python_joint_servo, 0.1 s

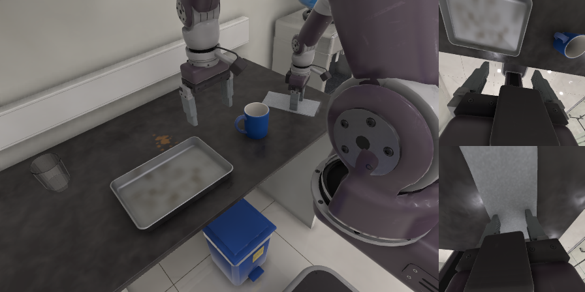R joints 14 67 31 52 0 31 -35, 512 -304 14, -1 0 -100, 37 -93 0, 56. L joints -9 29 19 100 0 33 9, 450 129 235, 0 0 -100, 0 -100 0, 94. Torso joints 875. Camera 11 433 609, 59 -43 -68, -64 -76 -7
right.servo_j([0.247, 1.162, 0.545, 0.904, -0.005, 0.535, -0.618])
right.gripper.move(0.056)
left.servo_j([-0.152, 0.504, 0.326, 1.743, -0.001, 0.569, 0.154])
left.gripper.move(0.094)
torso.move(0.875)

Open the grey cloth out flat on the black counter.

right.servo_j([0.202, 1.037, 0.659, 1.043, 0.002, 0.409, -0.333])
